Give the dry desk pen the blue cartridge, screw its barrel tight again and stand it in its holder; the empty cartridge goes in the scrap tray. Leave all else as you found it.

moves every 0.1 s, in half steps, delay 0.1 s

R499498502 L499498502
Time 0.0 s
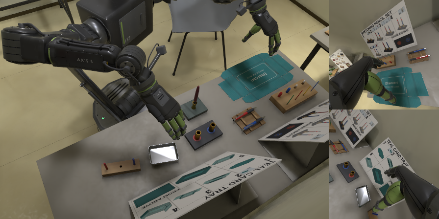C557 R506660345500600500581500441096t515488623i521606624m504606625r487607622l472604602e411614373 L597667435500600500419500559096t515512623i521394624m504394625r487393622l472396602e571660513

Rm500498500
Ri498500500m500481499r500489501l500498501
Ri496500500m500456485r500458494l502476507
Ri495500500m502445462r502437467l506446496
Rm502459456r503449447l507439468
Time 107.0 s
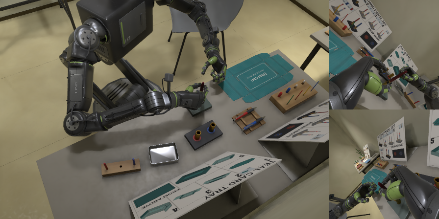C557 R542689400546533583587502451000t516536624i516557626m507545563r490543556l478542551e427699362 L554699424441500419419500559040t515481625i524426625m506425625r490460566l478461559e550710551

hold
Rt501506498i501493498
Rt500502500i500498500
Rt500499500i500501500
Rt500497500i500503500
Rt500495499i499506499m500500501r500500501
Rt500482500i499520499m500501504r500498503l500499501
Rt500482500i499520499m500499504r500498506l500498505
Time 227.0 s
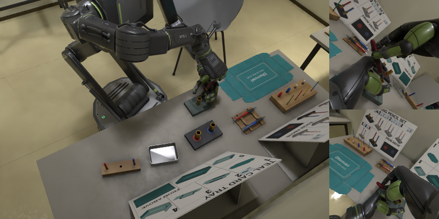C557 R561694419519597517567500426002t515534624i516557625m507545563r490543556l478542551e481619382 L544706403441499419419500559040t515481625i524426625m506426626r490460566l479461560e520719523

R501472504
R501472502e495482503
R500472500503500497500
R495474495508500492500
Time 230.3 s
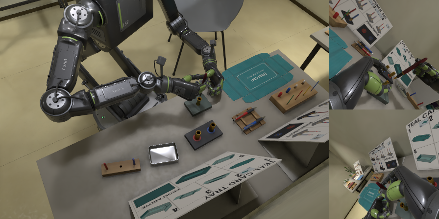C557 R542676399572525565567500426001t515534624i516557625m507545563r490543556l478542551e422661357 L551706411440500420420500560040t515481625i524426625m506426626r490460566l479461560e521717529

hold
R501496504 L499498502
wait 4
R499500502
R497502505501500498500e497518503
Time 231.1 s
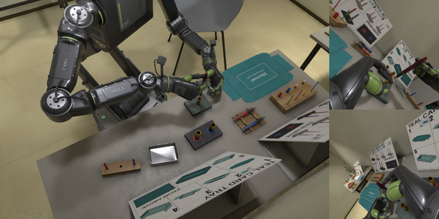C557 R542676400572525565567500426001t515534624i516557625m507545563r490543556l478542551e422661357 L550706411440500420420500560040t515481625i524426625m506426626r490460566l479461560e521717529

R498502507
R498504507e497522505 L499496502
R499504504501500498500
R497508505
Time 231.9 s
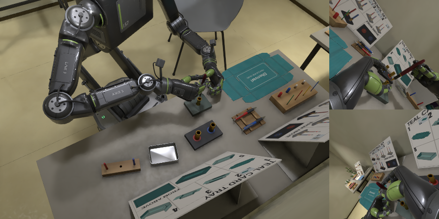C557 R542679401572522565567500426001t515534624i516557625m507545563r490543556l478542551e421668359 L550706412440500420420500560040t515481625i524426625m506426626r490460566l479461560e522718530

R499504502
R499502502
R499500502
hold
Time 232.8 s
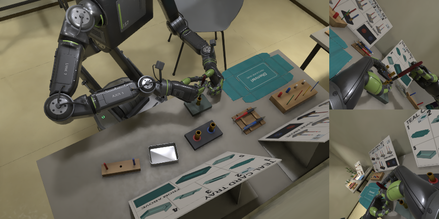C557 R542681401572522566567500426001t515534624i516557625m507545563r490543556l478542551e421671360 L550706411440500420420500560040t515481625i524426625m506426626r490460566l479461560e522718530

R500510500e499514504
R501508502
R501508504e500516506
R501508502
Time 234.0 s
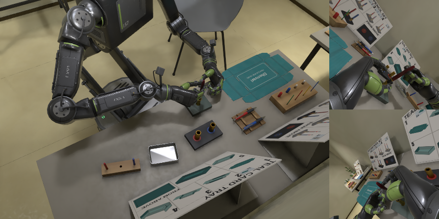C557 R542688401572522566567500426001t515534624i516557625m507545563r490543556l478542551e420677363 L550706411440500420420500560040t515481625i524426625m506426626r490460566l479461560e522718530

R497502503
R497502503
R499502502
R501504502
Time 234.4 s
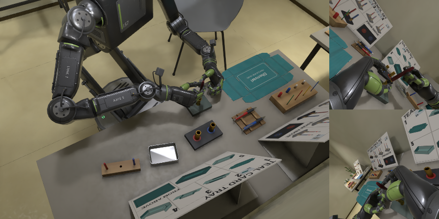C557 R542690401572522565567500426001t515534624i516557625m507545563r490543556l478542551e419678363 L550706412440500420420500560040t515481625i524426625m506426626r490460566l479461560e522718530

R502502501
hold
hold
hold
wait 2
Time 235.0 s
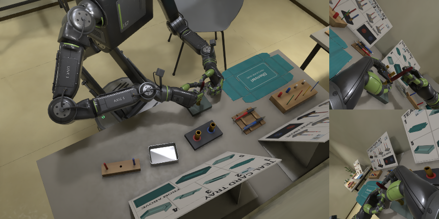C557 R542690401572522565567500426001t515534624i516557625m507545563r490543556l478542551e420679363 L550706412440500420420500560040t515481625i524426625m506426626r490460566l479461560e522718530

R499500502
hold
R501498502
R498498501
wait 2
R501498502
hold
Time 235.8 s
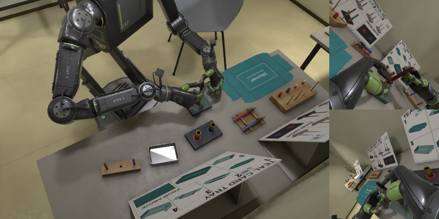C557 R542690401572522566567500426001t515534624i516557625m507545563r490543556l478542551e419679363 L550706412440500420420500560040t515481625i524426625m506426626r490460566l479461560e522718530

Rt500507498i501493498
Rt500503499i501497499
R499498502t500499500i500501500
Rt500497500i500503500
Rt500495500i499505500
Rt500488500i499513500m500498503r500498503l500499503
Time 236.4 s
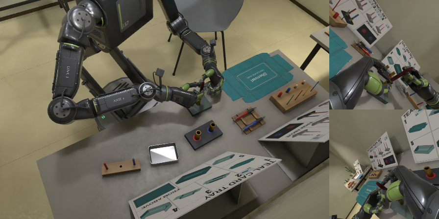C557 R542690401572522566567500426005t515532624i516559625m507545563r490543556l478542551e420679363 L550706412440500420420500560040t515481625i524426625m506426626r490460566l479461560e522718530

Rt500491500m500498505r500497504
Rm500499508r500500505l501498506
Ri500502500r500500503
Rm500501506r500500502l500500503
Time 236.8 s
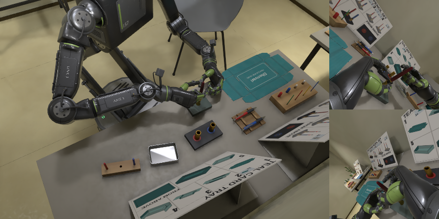C557 R542690401572522565567500426019t515523624i515571625m507543570r490541561l478540556e420679363 L550706412440500420420500560040t515481625i524426625m506426626r490460566l479461560e522718530

Rm500500502r500500502l500500502
R498500499500498500500m500500502r500500502l500500502
R493502496503496497500r500500502
R490506492505494495500r500500502
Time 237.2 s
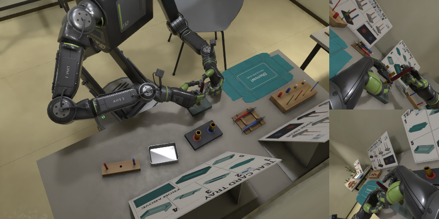C557 R542690400572521566568500427020t515522624i515571625m507543573r490541563l478539559e419679363 L550706412440500420420500560040t515481625i524426625m506426626r490460566l479461560e522718530

R489508489507492494500
R490510486509490494500r500500502
R492512486508488492500r500499501
R492516488508488492500r500499501
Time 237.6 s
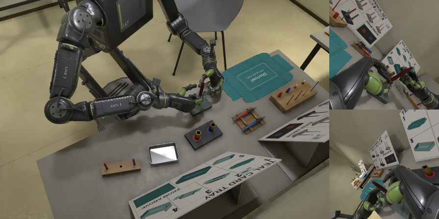C557 R539692398568514572573501431020t515522624i515571625m507543574r490541565l478539559e416681365 L550706412440500420420500560040t515481625i524426625m506426626r490460566l479461560e522718530

R492518488508490492500
R493518489508490492500
R495518491509492494500
R496512493507494494500
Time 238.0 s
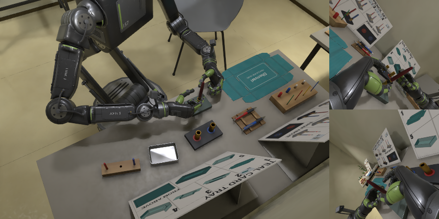C557 R537697395562505578578500438020t515522624i515571625m507543574r490540566l478539559e414686368 L550706411440500420420500560040t515481625i524426625m506426626r490460566l479461560e522718530

R497508495505494495500
R498504499503496497500
hold
hold
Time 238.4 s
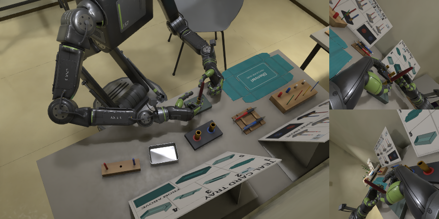C557 R537698394559500580580500440020t515522624i515571625m507543574r490540566l478539559e415689370 L550706411440500420420500560040t515481625i524426625m506426626r490460566l479461560e522718530

hold
Rt500498501i500504501m499500503
Rt500489502i501512502m499501516
Rt500476501i503522501m498519539
Rt500472499i507527498m499552546
Rt500476497i506519498m500556533
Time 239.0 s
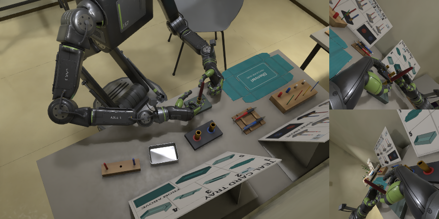C557 R537698394560500580580500440038t515511626i516584627m505545593r490540566l478539559e415689370 L550706411440500420420500560040t515481625i524426625m506426626r490460566l479461560e522718530

Rt500487497i505512497m502542512
Rm502520501
Rm501508499
hold
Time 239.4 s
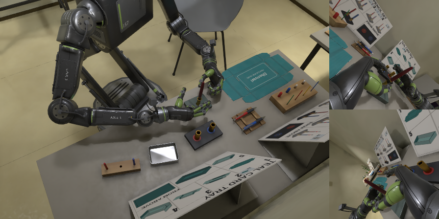C557 R537698394560500580580500440096t515488623i523602625m506603626r490540566l478539559e415689370 L550706411440500420420500560040t515481625i524426625m506426626r490460566l479461560e522718530

hold
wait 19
R501498504t500512501i501496499m500492500
R504496507t500517501i501491499m500488500
R507496511t500516501i500490500m500488500
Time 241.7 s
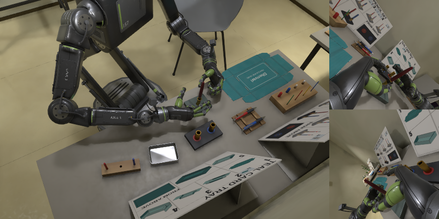C557 R537698394560500580580500440096t515490623i523601626m506604625r490540566l478539559e415689370 L550706411440500420420500560040t515481625i524426625m506426626r490460566l479461560e522718530

R509496512t500514500i500489500m500488500
R509496512t500514500i500487500m500488500
R508496514t500513500i500489500m500488500
R508496514t500511500i500489500m500488500
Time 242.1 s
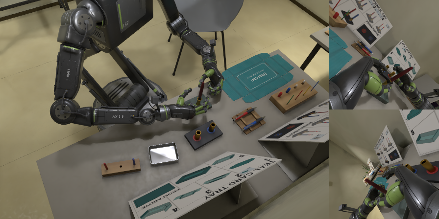C557 R539698396560500580580500440061t515511624i524585626m506588625r490540566l478539559e416690370 L550706411440500420420500560040t515481625i524426625m506426626r490460566l479461560e522718530

R508496512t500509500i500488500m500488500
R508498512t500508500i500488500m500488500
R508498512t500499500i500499500m500499500
R505498511t500504499i500498499m500498499r500500499l501500499
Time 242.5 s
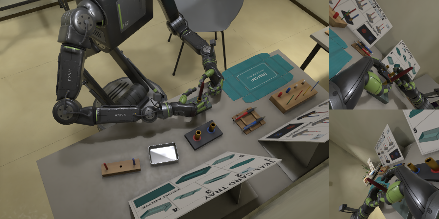C557 R541698399560500580580500440033t515523624i524571626m506573625r490540566l478539559e418690371 L550706412440500420420500560040t515481625i524426625m506426626r490460566l479461560e522718530

R505496509t500503500i500497500m500495500r500501500l501500501
Rt500503500m500496500r500500501
Rt500502500m500496500r500500501l500500501
Rt500502500m500499500r500500499
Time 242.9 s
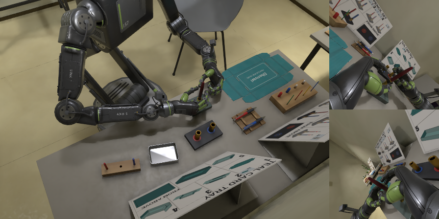C557 R542697400560500580580500440026t515526624i524567626m506568625r490541566l479539560e419691371 L550706412440500420420500560040t515481625i524426625m506426626r490460566l479461560e522718530

R498498501t500507499i500497499m500497499r500500497l500500498
Rt500501500i500499500m500499500r500500499l500499500
Rt500499500r500500501
Rt500502501i500496500m500497501l500500501
Rt500503501i500495500m500496501
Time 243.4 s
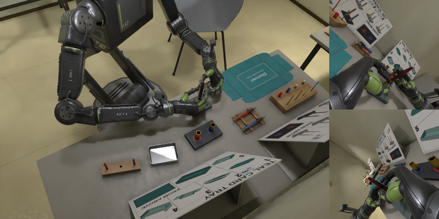C557 R542698400560500580580500440021t515529624i524565625m506566625r490540565l479539559e419691371 L550706412440500420420500560040t515481625i524426625m506426626r490460566l479461560e522718530

Ri500495500m500495500
Rt500505500i500495500m500494500
Rt500505500i500495500m500494500
Rt500503500i500494500m500495500
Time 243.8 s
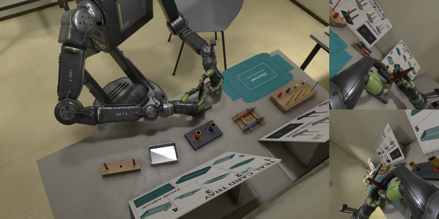C557 R542698400560500580580500440013t515533625i524560626m506561625r490540566l479539560e419691371 L550706412440500420420500560040t515481625i524426625m506426626r490460566l479461560e522718530

Rt500504499i499498499m500499499
Rt501509497i499497499m500498498r500500498l500500498
Rt501513495i499497498m500496497r500500497l501500497
Rt501511496i499495498
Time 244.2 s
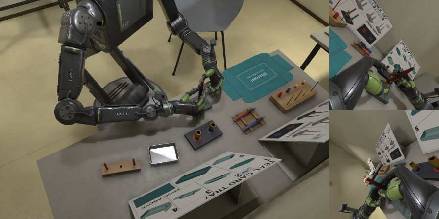C557 R542698400560500580580500440010t515533625i524558626m506559626r490540566l479539559e419691371 L550706412440500420420500560040t515481625i524426625m506426626r490460566l479461560e522718530

Rt501511497i499493498m499494498r500500497l501501497
Ri499493498r500500497
Rl500500498
Rr500500497l500500498 Lt500494500i500505500m500506500
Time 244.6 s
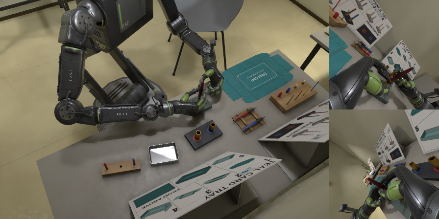C557 R542698400560500580580500440009t515534624i524558626m506559626r490540562l479540555e419691371 L550706412440500420420500560040t515481625i524426625m506426626r490460566l479461560e522718530

R499494502
R499492502r500501497l500501498 Li500505500m500506500
R499490502 Lt500499500i500501500m500501500
R501488502 L498498501t500495499i500503500m500503499r500500499l500500499
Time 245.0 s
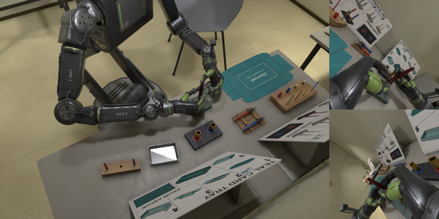C557 R542697400560500580580500440009t515534625i524558626m506559626r490541559l479540553e419691371 L550706411440500420420500560029t515475625i524430625m506432626r490460566l479461560e522718530

R501486502r500501498l500501498 L497496497t500497500m500501500r501500500l500499500
R501488502 L494496493t500496499m500503499r500500499l500500499
R499488502 L492498492t500501500m501500500r500500501l500500501
R499488502r499501499 L491500490t500501500
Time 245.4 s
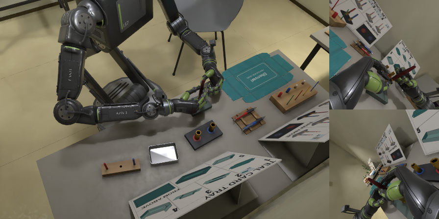C557 R542695400560500580580500440009t515534625i524558626m506559626r490542556l478541551e419689370 L550706411440500420420500560023t515472624i524433625m506434625r490460566l479461559e522718529

R499488502 L491498488m500499500
R499490502 L491498488
R500490500 L488498487
L488496487
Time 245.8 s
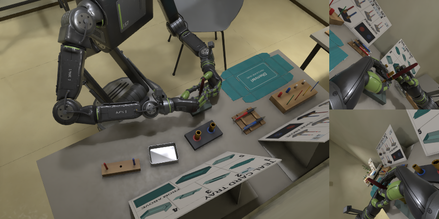C557 R542693400560500580580500440009t515534625i524558626m506559626r490542556l478542551e419688369 L548706408440500420420500560024t515473624i524433625m506434625r490460566l479461560e521718527

L488496487
L488496487
L489498489
L491498490
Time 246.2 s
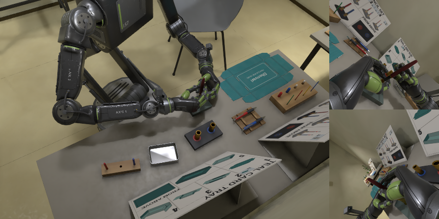C557 R542692400560501580580500440009t515534625i524558626m506559626r490542556l478542551e419688368 L545705404440500420420500560024t515473624i524433625m506434625r490460566l479461560e521719525

L492500494
L495500497
hold
L498498501
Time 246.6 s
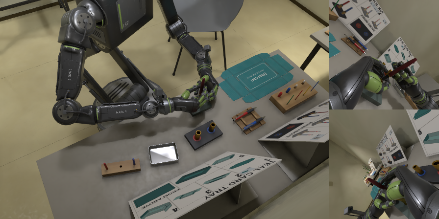C557 R542692400560500580580500440009t515534625i524558626m506559626r490542556l478542551e419688368 L544706402440500420420500560024t515473624i524433625m506434625r490460566l479461560e520719523

hold
hold
Lt500496500i500505500m500504500
hold
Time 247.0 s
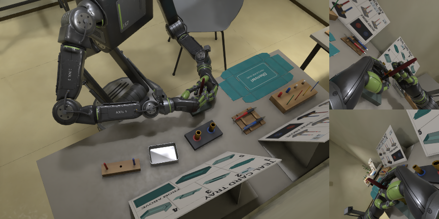C557 R542692400560500580580500440009t515534625i524558626m506559626r490542556l478542551e419688368 L543706402440500420420500560024t515473624i524434625m506434625r490460566l479461560e520719523

Lt500496500i500505500m500504500
Lt500496500i500505500m500504500
Li500505500m500504500
Lt500496500i500506500m500504500
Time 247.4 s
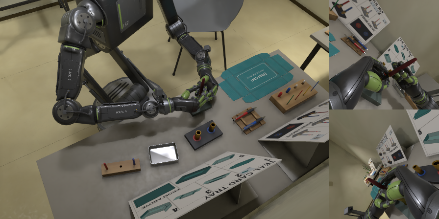C557 R542692400560500580580500440009t515534625i524558626m506559626r490542556l478542551e419688368 L543706402440500420420500560013t516468624i524440626m506439625r490460566l479461560e520719523

Lt499496500i500506500m500504500
Li500501499m500504500
Lt500501500m500505500
Lt500497499i499504499m500501500l500500499
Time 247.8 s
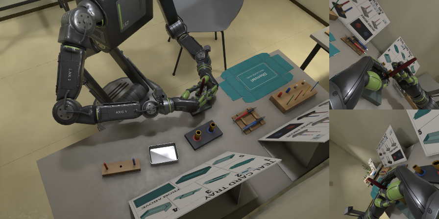C557 R542692400560500580580500440009t515534625i524558626m506559626r490542556l478542551e419688368 L543706402440500420420500560008t515466625i524443626m506443626r490460566l479461560e520719523

Lt501492498i499507499m500502499r500500498l500500498
Lt501487496i499508498m500503497r500500497l501500497
Lr500500497
Lm500504498r500500497l501500497
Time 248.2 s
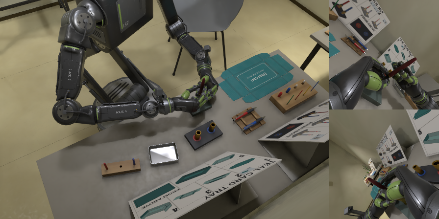C557 R542692400560500580580500440009t515534625i524558626m506558626r490542556l478542551e419688368 L543706402440500420420500560006t516465624i525444626m507444625r490460564l479461558e520719523

Li498508498r500500497
Lt500495499i499504499m500502499r500500499l500500499
Lt500501500i500501500m500500499r500500502l500500502
Lt500502500i500498500m500498500r500500502l500500502
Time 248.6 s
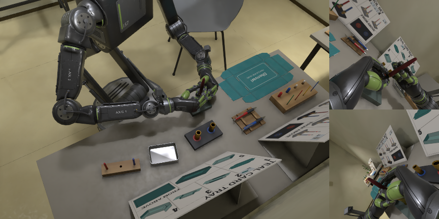C557 R542692400560500580580500440009t515534625i524558626m506558626r490542556l478542551e419688368 L543706402440500420420500560007t515465625i525444626m507443625r490460562l479461556e520719523

Lt500504500i500495500m500496500
Li500496499
Lt500501500
Li499497500r500500501l500500501
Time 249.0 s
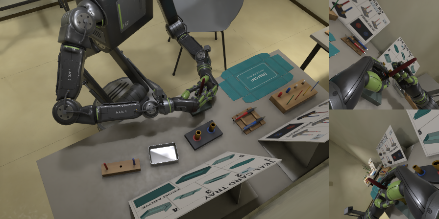C557 R542692400560500580580500440009t515534625i524558626m506559626r490542556l478542551e419688368 L543706402440500420420500560014t515469625i525440626m507440625r490460564l479461557e520719523

Li499498500m500499500r500500502l500500502
hold
L501498502
L502498501
L502498501
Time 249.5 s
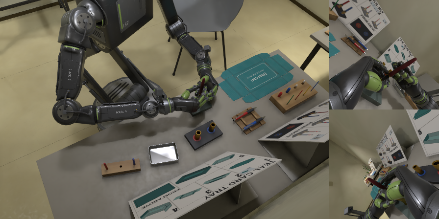C557 R542692400560500580580500440009t515534625i524558626m506558626r490542556l478542551e419688368 L544706402440500420420500560015t515469624i524438626m507438625r490460566l479461559e520719523

hold
L501498502
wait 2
Lt500494500i500506500m499504501
hold
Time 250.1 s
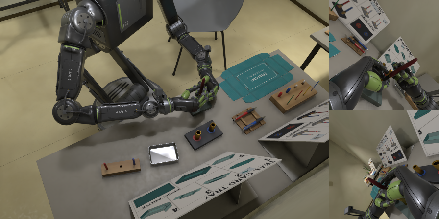C557 R542692400560500580580500440009t515534625i524558626m506559626r490542556l478542551e419688368 L544706402440500420420500560015t515468625i524438626m507439625r490460566l479461559e521719523

Li500506500m500505500
Lt499500500i500507500m500506500
Lt500495499i499503499m500502499
Lt501490497i499504498m500503498r500499498l500500498
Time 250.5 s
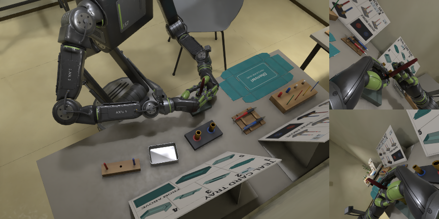C557 R542692400560500580580500440009t515534625i524558626m506559626r490542556l478542551e419688368 L544706402440500420420500560008t515467625i525444627m506444626r490460566l479461559e521719523

Lt501485495i498503497r500500497
Lt501487496i499505498m500504498l501500497
Li499507498m499506498r500500497
Lr500500497l501499498
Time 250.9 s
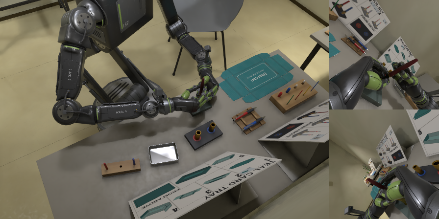C557 R542692400560500580580500440009t515534625i524558626m506559626r490542556l478542551e419688368 L544706402440500420420500560006t515464624i524443626m507442626r490460563l479461557e521719523

Ll500500498
Rt501517494i498490496m500492496r500500501l500500501 Lt502482494i498509497m499508496r500500497l500500498
Rt502523492i497487495m500489495 Lt503476490i497512495m499511494l500500498
Rt502524491r500501500 Lt503475490r500499497l500499498
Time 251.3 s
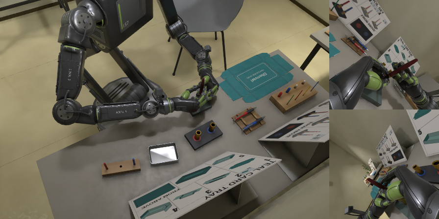C557 R542692400560500580580500440008t515534625i524557625m506558625r490542556l478542551e419688368 L544706402440500420420500560005t515464625i525444626m506443626r490460560l479461554e521719523

Li497513495l500499498
Rt503523491m499489495l500500499 Lm500511495
Lr499499499l500499499
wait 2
Rt505532485i497483492m499484492 Lt505467484i495517492m499516492r500498499
Rt505535483i497481491m499483491 Lt505464482i495519491m499517491
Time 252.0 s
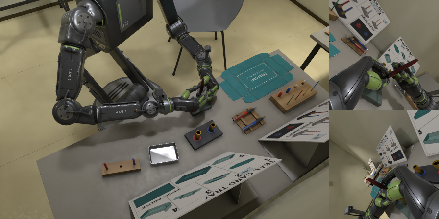C557 R542692400560500580580500440008t514535624i523557625m507558625r490543556l478542551e419688368 L544706402440500420420500560005t515464625i525444626m506443625r490458557l478459551e521719523

Rt505535483
Lt505464481
Rt505536482 Lt506464481m499518490
Lm500518490
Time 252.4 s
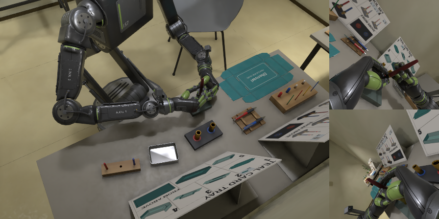C557 R542692400560501580580500440007t515535625i526556625m510557625r490543556l478542551e419688368 L544706402440500420420500560004t514463624i523444626m505443626r490457556l478459551e521719523

hold
hold
R501496502499496498500 L501498502500502500500
R501496502499494498500 L501498502500506500500
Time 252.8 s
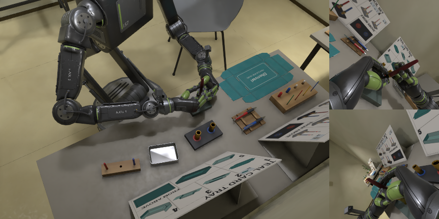C557 R542692400560501580580501440007t516535625i526556625m510557625r490543556l478542551e419687368 L544706402440500420420500560004t515463624i523444626m505443626r490457556l478459551e521719523

L501500502
hold
Rt506536482
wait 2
R501496502500496500500 L501500502500502500500
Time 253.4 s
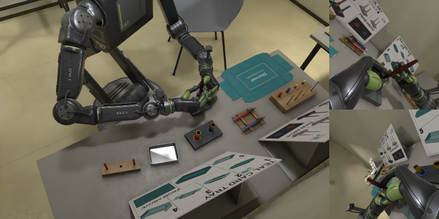C557 R542692400557500582582500443007t516535625i526556625m510557625r490543556l478542551e420687368 L544706402438500421421500562004t515463624i523444626m505443626r490457556l478459551e522719522

R501496502500494500500 L501500502500506500500
Rt506537481i494483492m495483491
L501500502
R499496502
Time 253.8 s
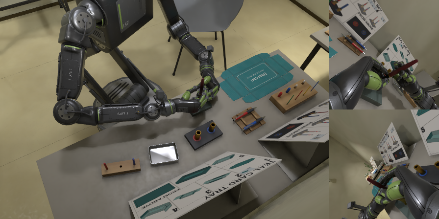C557 R542692400555500583583500445007t516535625i526556625m510557625r490543556l478542551e421686367 L544706402436500423423501564004t515463624i523444626m505443626r490457556l478459551e522718522

hold
hold
R499496502500496500500 L501500502501502502500
R499496502500494500500 L501500502500504500500
L501500502500504500500
